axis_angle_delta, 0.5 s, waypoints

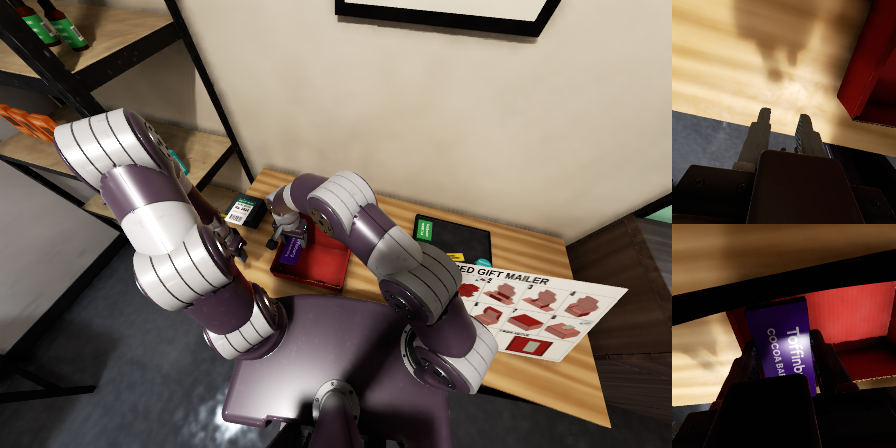R 351 194 119, 0 0 -100, -12 -99 0, 55. L 267 364 129, 0 1 -100, -12 -99 -1, 30. Base. Camera 10 10 806, 53 6 -85, 12 -99 0

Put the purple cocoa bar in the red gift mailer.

right position: 0.3 0.1 -7.3; rotation: -0.87 0.49 0.03 0.1; gripper: 4.8
left position: 0.0 0.1 0.0; rotation: -0.73 -0.68 0.07 0.1
base: 0.0 0.0 0.0
